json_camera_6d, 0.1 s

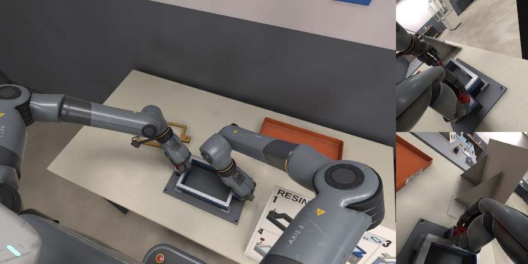R 147 200 773, 4 55 83, 78 50 -37, 18, tips 17 29 123, 25 63 124, 6 63 124, -13 41 58. L -72 126 831, 4 55 84, -78 -51 37, 18, tips 17 -29 123, 25 -64 124, 6 -63 124, -13 -41 58. Base. Camera 1699, -3 -55 -83
{"right": {"position": [0.147, 0.200, 0.773], "rotation": [0.620, -0.667, 0.413, 0.784, 0.503, -0.365], "gripper": 0.018, "thumb": [0.017, 0.029, 0.123], "index": [0.025, 0.063, 0.124], "middle": [0.006, 0.063, 0.124], "ring": [-0.013, 0.041, 0.058]}, "left": {"position": [-0.072, 0.126, 0.831], "rotation": [-0.625, 0.664, -0.410, -0.780, -0.507, 0.367], "gripper": 0.018, "thumb": [0.017, -0.029, 0.123], "index": [0.025, -0.064, 0.124], "middle": [0.006, -0.063, 0.124], "ring": [-0.013, -0.041, 0.058]}, "base": [0.000, 0.000, 0.000]}

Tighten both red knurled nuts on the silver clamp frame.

{"right": {"position": [0.149, 0.201, 0.773], "rotation": [0.901, -0.378, 0.213, 0.433, 0.745, -0.508], "gripper": 0.003, "thumb": [0.020, 0.051, 0.116], "index": [0.024, 0.052, 0.121], "middle": [0.006, 0.052, 0.120], "ring": [-0.013, 0.042, 0.058]}, "left": {"position": [-0.073, 0.126, 0.832], "rotation": [-0.906, 0.368, -0.211, -0.423, -0.751, 0.506], "gripper": 0.003, "thumb": [0.018, -0.049, 0.117], "index": [0.024, -0.054, 0.121], "middle": [0.006, -0.053, 0.120], "ring": [-0.013, -0.042, 0.057]}, "base": [0.000, 0.000, 0.000]}
